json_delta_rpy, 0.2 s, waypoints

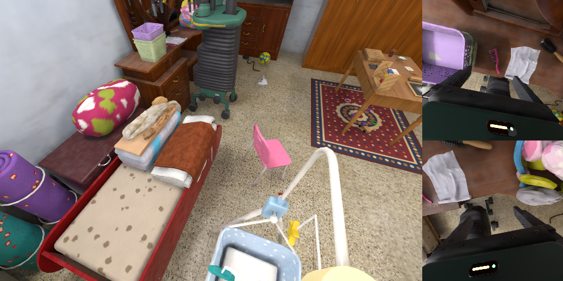R 364 -269 1042, 0 0 -100, 0 -100 0, 110. L 527 158 1093, 0 0 -100, 0 -100 0, 110. Base. Camera -622 1920 1579, 21 -62 -76, -94 -33 1

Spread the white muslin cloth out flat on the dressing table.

{"right": {"position": {"x": -0.3, "y": 0.8, "z": 0.5}, "rotation": {"roll": -0.1, "pitch": 0.0, "yaw": 0.1}}, "left": {"position": {"x": -0.2, "y": 1.2, "z": 0.2}, "rotation": {"roll": -0.1, "pitch": 0.0, "yaw": 0.1}}, "base": {"forward": 18.9, "left": -43.5, "turn_left": 2.4}}
